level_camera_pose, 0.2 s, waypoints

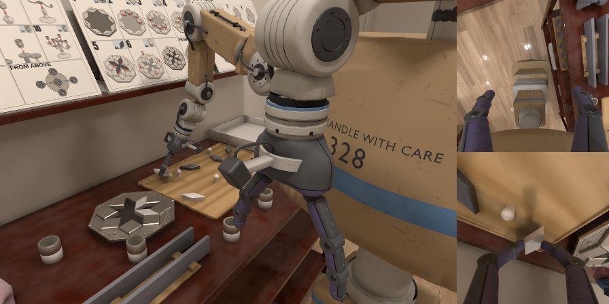R -216 467 913, -45 89 2, -4 0 -100, 24, tips 0 -21 146, 0 20 147. L 66 244 279, 0 100 0, -64 0 77, 126, tips 0 75 146, 0 -74 147. Base. Camera 1276, 0 40 92, 100 -1 0
R446617478455589502496500400024t500500500i500500500 L517561320500600500436500577126t500500500i500500500 B500500500

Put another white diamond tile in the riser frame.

R443613472455589500499500400010t500507498i500490497 L516561320500600500436500577126
